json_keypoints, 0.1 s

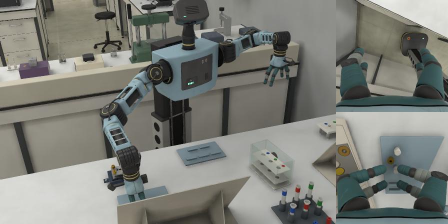R 445 -570 40, 2 8 -100, -94 33 1, 18, tips 19 -17 109, 19 17 109, -19 17 109, -19 -17 109. L 280 402 211, 0 0 -100, 0 -100 0, 112, tips 19 66 131, 19 -66 131, -19 -66 131, -19 66 131. Base. Camera 1361 -1053 988, -72 50 -48, 59 81 -4
{"right": {"points": [443.0, -579.3, 159.4, 463.2, -576.6, 39.6, 427.3, -564.1, 39.9], "thumb": [18.6, -17.2, 108.8], "index": [18.6, 17.0, 109.2], "middle": [-18.6, 17.1, 109.3], "ring": [-18.6, -17.0, 108.9]}, "left": {"points": [280.4, 401.9, 330.7, 280.0, 336.3, 210.6, 280.0, 468.0, 210.8], "thumb": [18.6, 66.1, 131.0], "index": [18.6, -66.1, 131.0], "middle": [-18.6, -66.1, 131.0], "ring": [-18.6, 66.1, 131.0]}, "base": [0.0, 0.0, 0.000]}

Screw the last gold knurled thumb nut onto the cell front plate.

{"right": {"points": [446.1, -578.3, 156.1, 466.8, -576.4, 36.4, 430.5, -564.7, 36.4], "thumb": [18.6, -17.3, 108.7], "middle": [-18.6, 17.2, 109.2], "ring": [-18.6, -16.5, 108.6]}, "left": {"points": [279.4, 402.0, 331.0, 279.1, 336.3, 210.9, 279.1, 468.0, 211.0]}, "base": [-0.2, 0.0, 0.000]}
